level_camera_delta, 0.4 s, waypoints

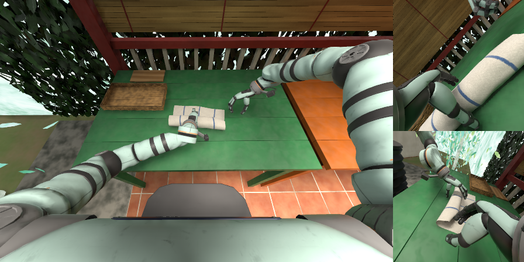R 197 498 406, -8 91 -40, -96 4 27, 34, tips 13 16 104, 17 62 105, 4 63 105. L -9 572 400, 4 93 37, -9 37 -92, 81, tips 13 10 103, 18 -88 104, 4 -89 105. Base. Head 0 55. Camera 607, 0 86 51, 100 0 0

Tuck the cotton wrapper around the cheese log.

R500500500500500500501t500499500i500500500m500501500 L500503500508499499489t500491501i500508501m500505500 B500500500 E500500
